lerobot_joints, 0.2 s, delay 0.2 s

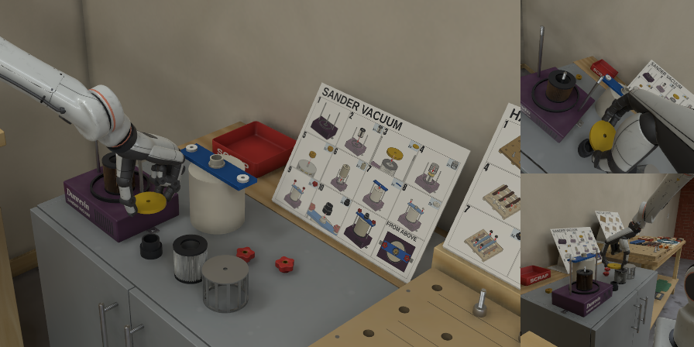R joints 58 1 120 30 51 -94, 417 -342 137, -1 1 -100, 100 -9 -1, 64, tips 22 22 177, 34 107 178, 9 109 178, -14 61 79, -31 60 72. Torso joints 435. Base. Camera -686 -1413 1114, 70 50 -51, 59 -81 1
{"j1.pos": 57.8, "j2.pos": 1.4, "j3.pos": 119.8, "j4.pos": 30.2, "j5.pos": 51.4, "j6.pos": -94.2, "grip.pos": 47, "thumb_x.pos": 21.7, "thumb_y.pos": 22.5, "thumb_z.pos": 176.7, "index_x.pos": 33.8, "index_y.pos": 106.8, "index_z.pos": 178.2, "middle_x.pos": 9.1, "middle_y.pos": 109.4, "middle_z.pos": 178.0, "ring_x.pos": -14.2, "ring_y.pos": 61.3, "ring_z.pos": 79.4, "little_x.pos": -31.4, "little_y.pos": 59.8, "little_z.pos": 72.2, "t1.pos": 435.2, "forward.pos": 0.0, "left.pos": 0.0, "turn_left.pos": 0.0}

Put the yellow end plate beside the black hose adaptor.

{"j1.pos": 58.1, "j2.pos": 7.1, "j3.pos": 124.3, "j4.pos": 42.0, "j5.pos": 42.3, "j6.pos": -103.0, "grip.pos": 37, "thumb_x.pos": 22.3, "thumb_y.pos": 32.5, "thumb_z.pos": 175.6, "index_x.pos": 32.7, "index_y.pos": 101.7, "index_z.pos": 177.0, "middle_x.pos": 9.0, "middle_y.pos": 103.1, "middle_z.pos": 176.3, "ring_x.pos": -14.4, "ring_y.pos": 61.7, "ring_z.pos": 79.1, "little_x.pos": -30.9, "little_y.pos": 59.7, "little_z.pos": 72.3, "t1.pos": 435.3, "forward.pos": 0.1, "left.pos": 0.0, "turn_left.pos": 0.0}
